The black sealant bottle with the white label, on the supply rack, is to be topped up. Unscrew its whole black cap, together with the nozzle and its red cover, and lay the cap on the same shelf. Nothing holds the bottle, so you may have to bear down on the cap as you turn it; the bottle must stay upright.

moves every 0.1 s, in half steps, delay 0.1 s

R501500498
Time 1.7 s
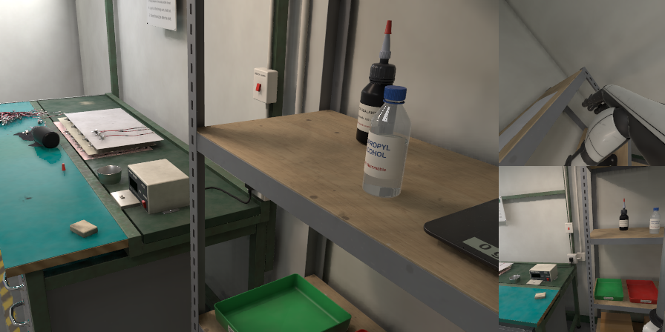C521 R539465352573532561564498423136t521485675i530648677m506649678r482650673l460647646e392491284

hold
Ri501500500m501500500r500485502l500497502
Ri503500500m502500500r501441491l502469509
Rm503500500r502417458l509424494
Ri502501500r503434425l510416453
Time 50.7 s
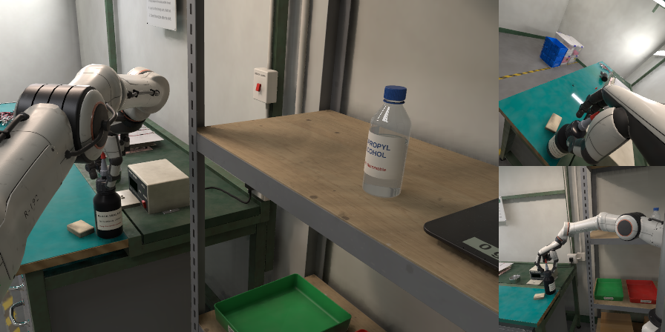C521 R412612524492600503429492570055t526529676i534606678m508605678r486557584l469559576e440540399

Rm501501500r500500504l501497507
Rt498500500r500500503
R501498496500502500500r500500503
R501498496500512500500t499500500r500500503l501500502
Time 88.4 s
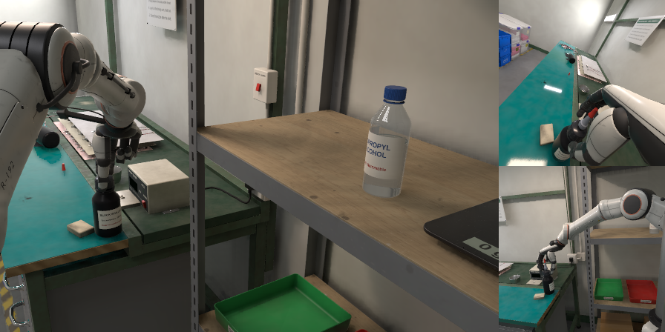C521 R410612524481598505484492598059t522526677i534606678m509607678r486557594l470555585e435519391

R505498497497532516500
R505498497499530517500
R505498494499528517500
R505498494502526517500
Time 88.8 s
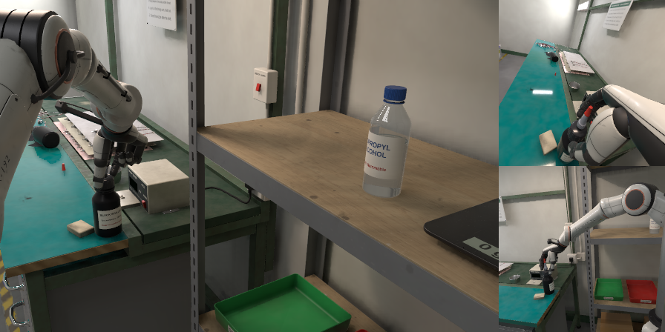C521 R411612524469595509509494599059t522526677i534606678m509607678r486557594l470555585e435515388

R504498495501520514500
R504500495501510508500
hold
R503498497500500500500m500499500
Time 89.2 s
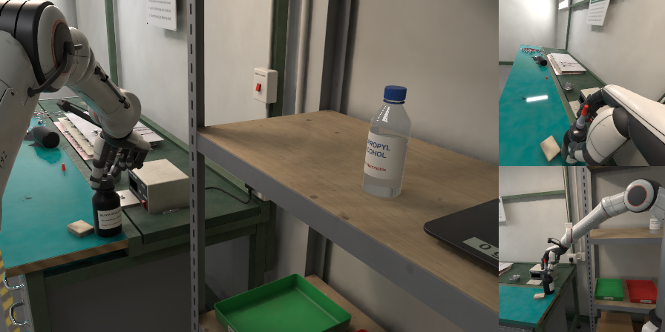C521 R411612524463592513519494598059t522526677i534606678m509607678r486557594l470555585e435514387

hold
hold
R500498500t500503500i500498500m500498500
R499498502i499500500m500499500
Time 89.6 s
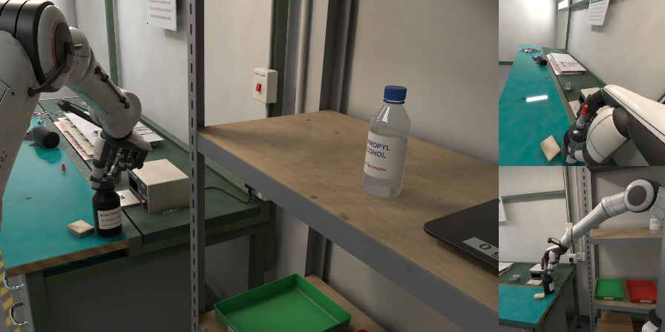C521 R411611524463592513519494598056t522528677i534605678m508605678r486557594l470555585e435514387

Rt500511499i499495500m500495499r500500497l501500498
Rt500504500i500496500m500496500r499500500l501500500
Rt500507500i500491500m500491500r500500501
Rt500509500i500489500m500489500l500500501
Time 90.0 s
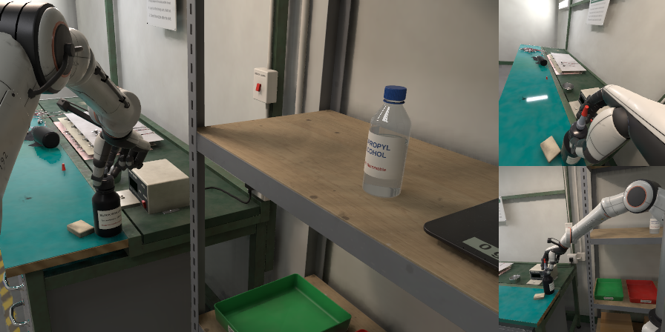C521 R411611524463592513519494598044t522535676i533600678m508599678r486557593l470555584e435514388

Ri500489500m500490500
Rt500505498i500500499m500498498r500500498l500500499
Rt501514496i499499498m500496497r500500496l501500496
R501502496t501517495i499497498m500494497r500500496
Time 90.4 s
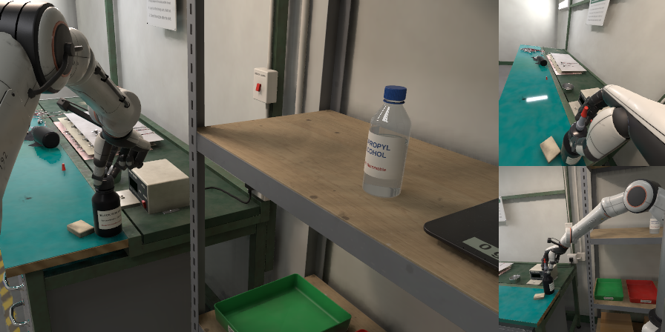C521 R411612524463592513519494598036t522539676i534596677m509597677r486557592l470555583e435514388

R499508494t501514496i499495499r500500496l501501496
R501520493t501518495i499491498m500488496r500500496l501501496
R499528492t501520495i499489498m500487496r500500496
R498536490t501523494i498488498m499486496r500501496l500501497
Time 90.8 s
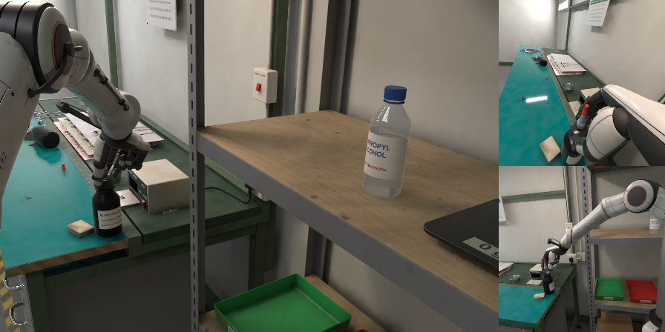C521 R411612524463592514519492598035t523540675i534596677m509597677r486557586l471556578e435514388

R498536490t501524493m499487496r499501496l500501497
R498536490496500499500r499501496l500501497
Rr499501497l500501497
hold
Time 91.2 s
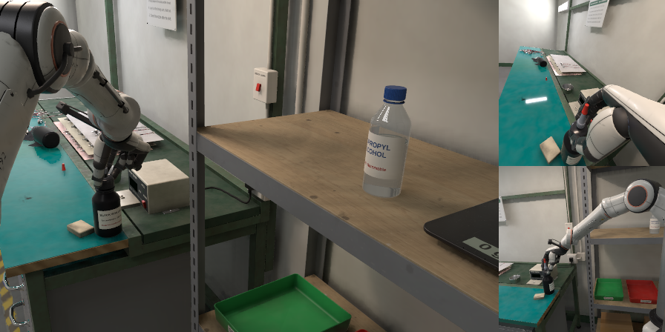C521 R411612524463592515519492598034t523540675i534596678m509597677r486558582l470558574e435514388

R498536490494498498500r500502498l500501498
R498538490494492492500
R498540490493484486500
R498540490494476482500r499502499
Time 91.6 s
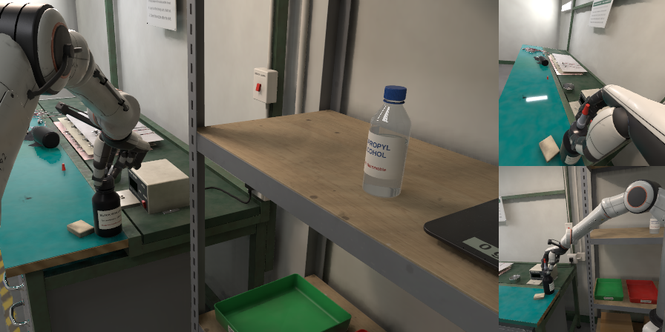C521 R411612524469594512511491599034t526540675i533597678m508596677r486560580l469559572e435515388

R498540490494470479500
R498540490495468481500
R496538489497468482500
R496538489497468482500
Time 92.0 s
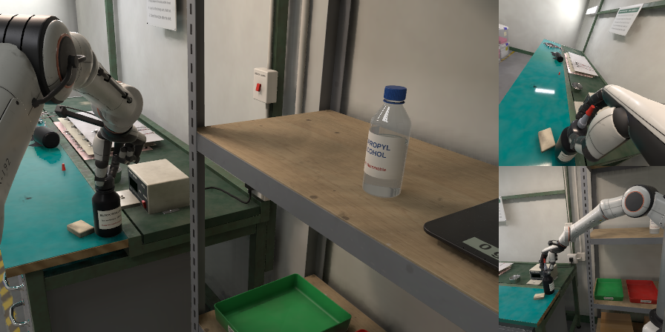C521 R411612524479597507490491599034t527541675i533598678m508596677r485561579l469559572e435519390

R498538490498466483500
R498538490499466486500
R499540489500466487500
R499540489502464488500
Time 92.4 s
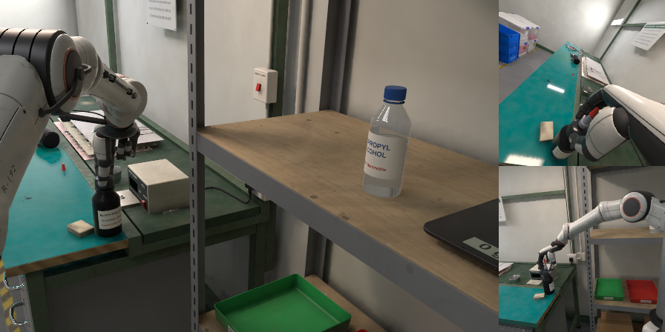C521 R411612524488599505465491593034t527542675i533598678m508597677r485561579l469559572e436523393

R500540490500464490500
R500540490498464493500
R500540490499464494500
R500540490502462494500
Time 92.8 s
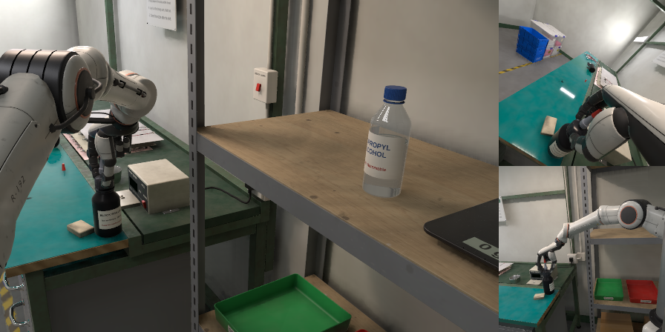C521 R411612524492600505441491580034t526542675i533598678m508597678r485561579l469559572e438531396

R500540490502462494500
R500540490504464493500
R502540488506466489500
R502540488509468489500
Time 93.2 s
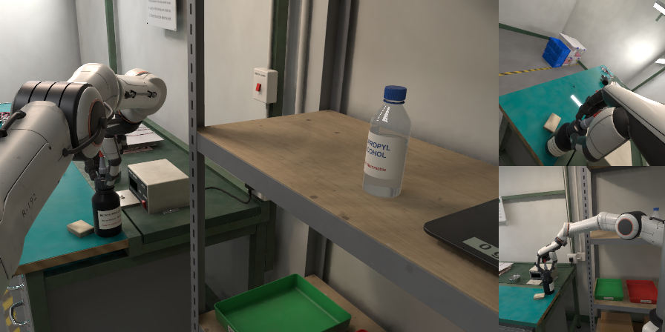C521 R411612524496599509421491561034t525543675i534598678m508598678r485561579l469559572e440540399

R502540488510468490500
R502540488509472492500
R502540488506476492500
R502540491502486494500
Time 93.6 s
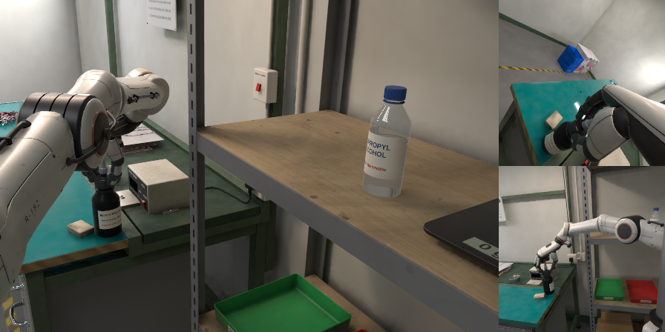C521 R411613524498598518410491542034t522543674i534597678m507599678r485561579l469559572e440544400

R502540491500494497500
hold
hold
R501530496496502499500
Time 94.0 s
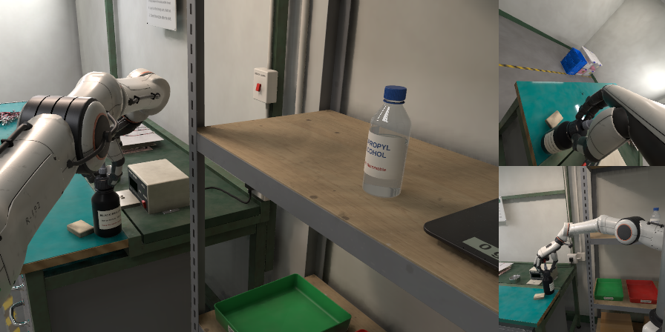C521 R411613524498598518409491541034t522543674i534597678m507599678r485561579l469559572e440544400

R500518497496504499500
R497510497496506499500
R494502501496506499500t502516496i499490498m501488496
R497502500t501506499i500497500m500496499
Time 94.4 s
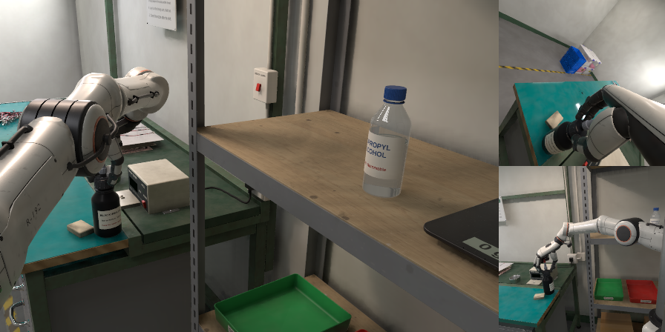C521 R410612524499599515411492545035t521541675i534596678m508598678r485561579l469559572e440547401

Rt500501499i500501500m500501500
Rt500500499i499502500m499502500
Rt500500499i499503500m500502500
R500502497t501499500i500503500m500503500
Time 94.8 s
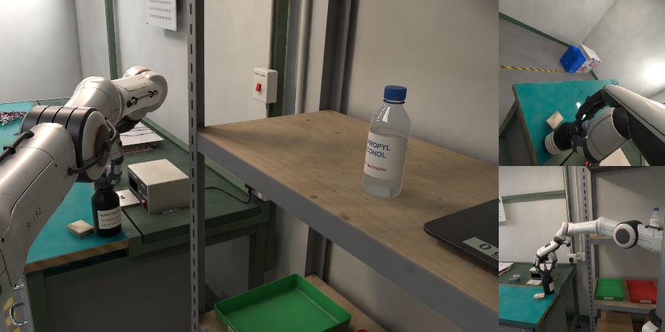C521 R410612524499599514411492545039t521539674i534599678m507601679r485561579l469559572e440547401

Rt501494501i500506500m500505500r500499502l500499502
Rt501489502i500506500m501505500r500500505
Rt500487502m501503499r500499506l501498507
Rt500492501r500499504l501499505
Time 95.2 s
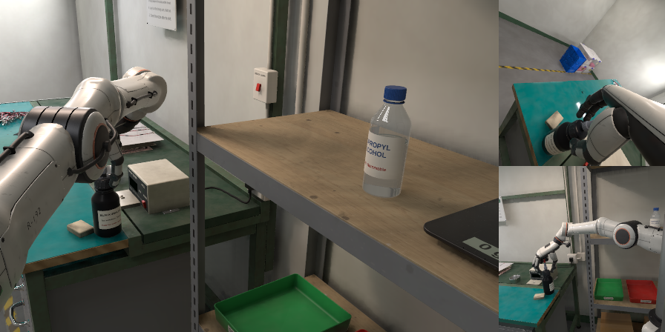C521 R410613524499599515411492545056t522529676i534606678m508606678r485560584l469557576e439548401

Rt500498501r501496506l502497505
Rt500501500r501497505l501498504
R501498496499504502500r500498505l501499504
R503496497495514506500
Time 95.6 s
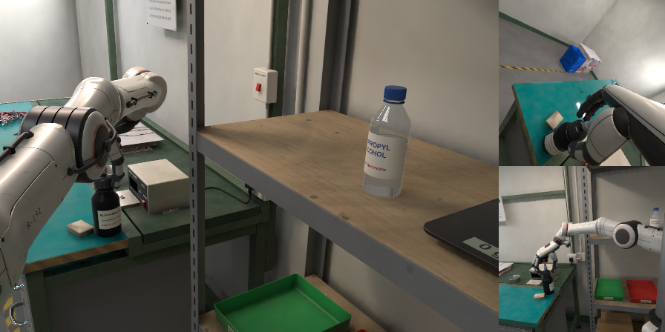C521 R410613524499599514412492546058t522527677i534606678m508606678r486557591l470555582e439547401

R504494498491526508500r500500503l500500502
R504496498488532508500l500501502
R501496498488534511500
R503496500492534509500
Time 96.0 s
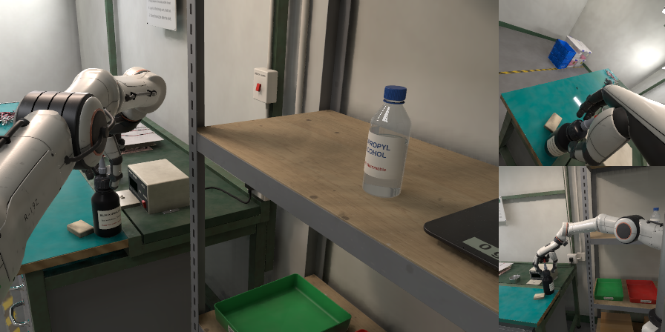C521 R410612524494600506425492565058t522527677i534606678m508606678r486557594l470556585e439540399

R504496498496536507500
R501496496498536506500
R503496497498536506500
R503496497498536506500
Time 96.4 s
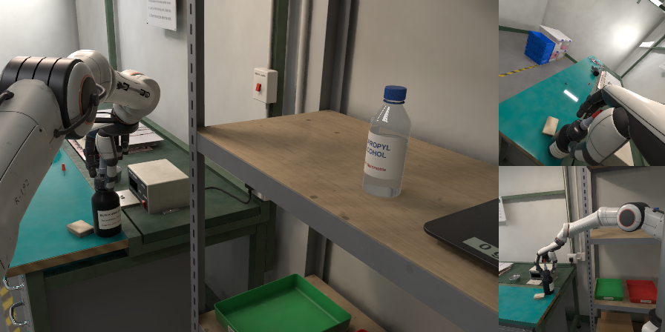C521 R410612524490599504446491584058t522527677i534606678m508606678r486557594l470556585e438528395

R503496497498536506500
R501496498498534506500
R503496497496534507500
R504498495495534512500
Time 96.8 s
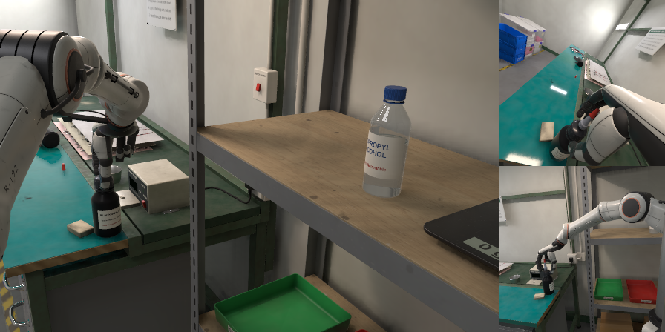C521 R410612524484599505475491597058t522527677i534606678m508606678r486557594l470556585e435521392

R504498495497532513500
R505498497497532516500
R505498497497532516500
R504498495497530519500
